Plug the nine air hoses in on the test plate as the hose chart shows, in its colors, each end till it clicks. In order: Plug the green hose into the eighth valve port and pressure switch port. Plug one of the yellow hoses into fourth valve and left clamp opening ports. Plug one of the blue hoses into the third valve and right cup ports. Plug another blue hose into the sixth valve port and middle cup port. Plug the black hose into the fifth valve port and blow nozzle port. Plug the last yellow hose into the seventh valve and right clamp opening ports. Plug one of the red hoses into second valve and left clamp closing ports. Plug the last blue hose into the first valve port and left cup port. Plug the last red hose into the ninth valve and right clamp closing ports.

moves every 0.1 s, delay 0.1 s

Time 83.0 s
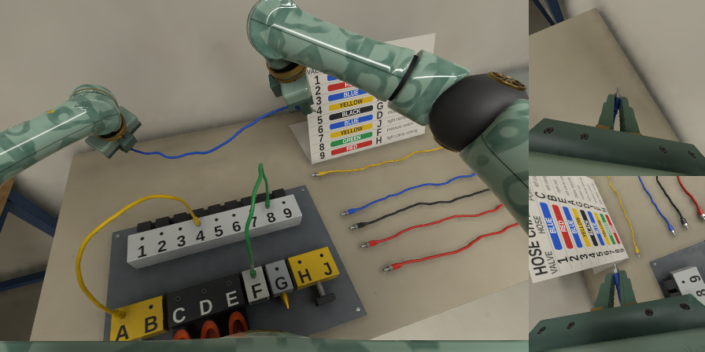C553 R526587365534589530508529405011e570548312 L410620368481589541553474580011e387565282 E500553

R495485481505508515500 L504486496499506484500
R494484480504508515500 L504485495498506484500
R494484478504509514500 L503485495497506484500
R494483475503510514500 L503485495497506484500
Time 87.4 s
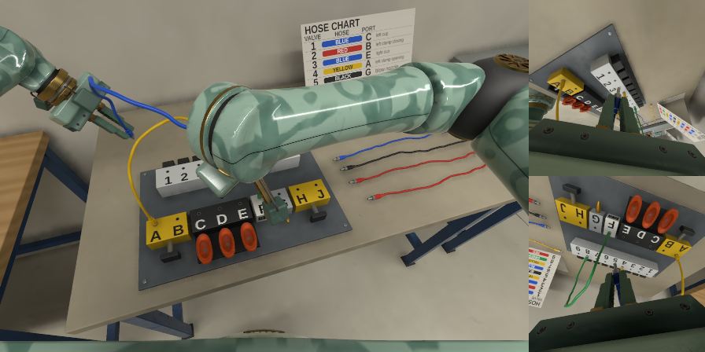C553 R487592320484584552424523439011e566548312 L430599358556583501531478593011e386557285 E500553

R486539507505507518500 L542508504487496492500
R494539514505505517500 L544516504487496491500
R502539519505504516500 L543523504488496492500
R507539520504503514500 L538529503490496493500
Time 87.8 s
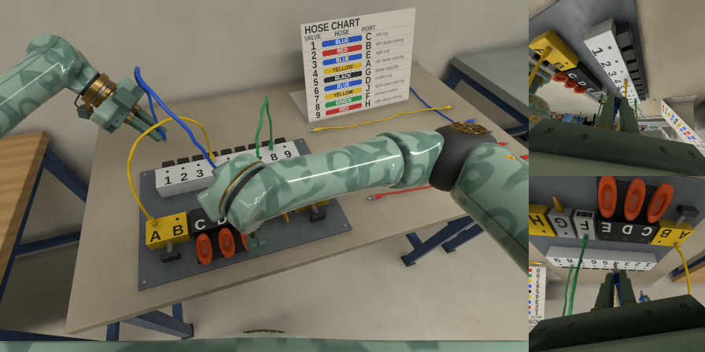C553 R484609326469575559416507447011e572568306 L449608360566575489524494597011e398562294 E500553

R509539517503502510500e524522486 L529533502492497494500
R508536513502501506500e516515489 L519533502495498496500
R505531508501501504500e509513491 L510530501498499498500
R504525504 L505524500
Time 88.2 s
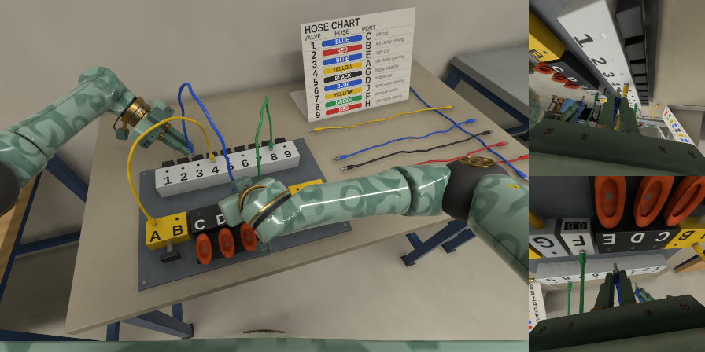C553 R486622330464570561414501448011e578576301 L456620360570570485521499598011e408568297 E500553

R503515502 L502513499500500500500
hold
L500500499
hold
L500500500
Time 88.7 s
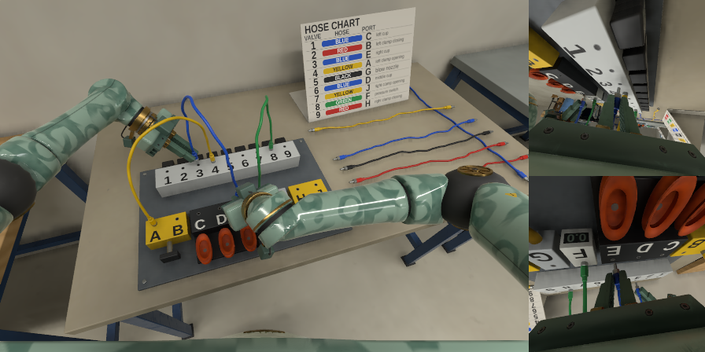C553 R487626331464570561414501449011e579577300 L457624360570570485521499598011e410570298 E500553

R501503501 L500502500
R502506502 L500505500
R501506501 L500507500
R501506500 L500506500
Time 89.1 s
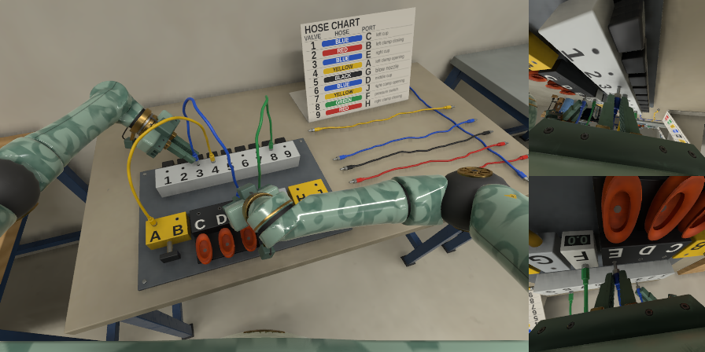C553 R487628331464570561414501449011e579578300 L456626360570570485521499598011e412571298 E500553

R500506500 L500506500
R500507500 L500507500
R500507500 L500507500
R500506500 L500506500
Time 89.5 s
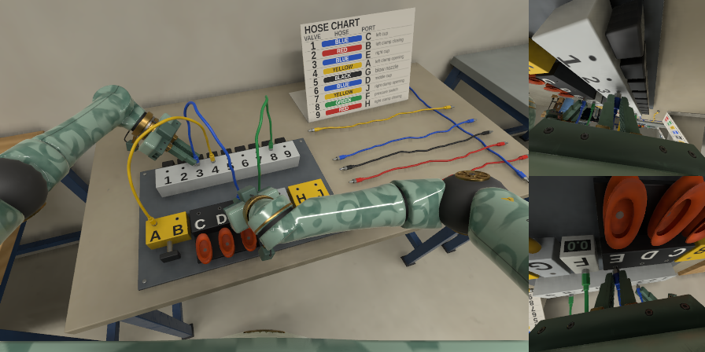C553 R487630332463570562414501449011e579579299 L456628361570569485521499598011e413571299 E500553

R500506500 L500506500
R500507500 L500507500
R500507500 L500507500
R500508500 L500507500
